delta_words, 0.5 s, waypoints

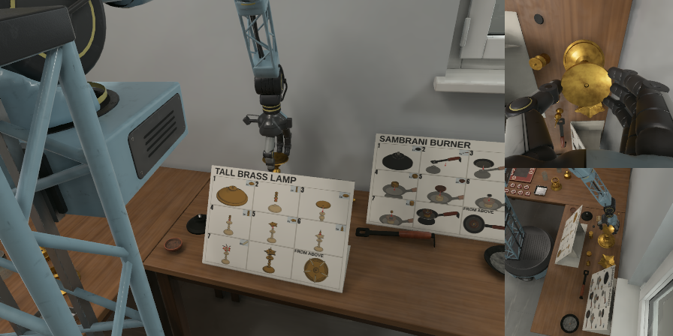R 37 619 1136, 3 100 7, 33 -8 94, 85, tips 0 -58 176, 30 40 178, 0 49 178, -30 40 178. Camera 805, -4 50 86, 100 7 0

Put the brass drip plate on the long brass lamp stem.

R right 1 down 5 away 1 close 14t500516499i500490498m500490499r500490498
